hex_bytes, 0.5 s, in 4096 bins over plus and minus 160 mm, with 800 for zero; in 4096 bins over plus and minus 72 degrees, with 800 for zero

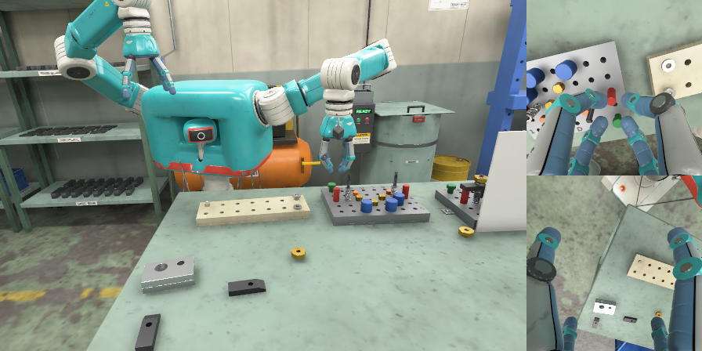R -291 73 808, 0 100 0, 93 0 -36, 126, tips 0 -73 123, 72 0 123, 0 72 123, -72 0 123. L 167 263 718, 0 100 0, -84 0 -54, 24, tips 0 19 123, 18 0 123, 0 -19 123, -19 0 123. Base. Camera 395, -1 36 93, 100 4 0

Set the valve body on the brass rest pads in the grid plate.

80080080080080080000080080080080080080080080080080080080084EB4E7F28037F9A04CF5800800800800800800800800800800800800800800800
